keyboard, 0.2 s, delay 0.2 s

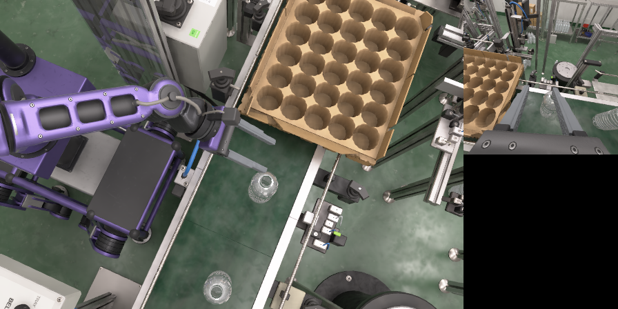R 67 801 171, 76 61 -25, -31 0 -95, 48. Camera 1048, 0 98 21, 100 0 0

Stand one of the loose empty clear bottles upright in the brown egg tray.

> a19 f30 s8 e2 z32
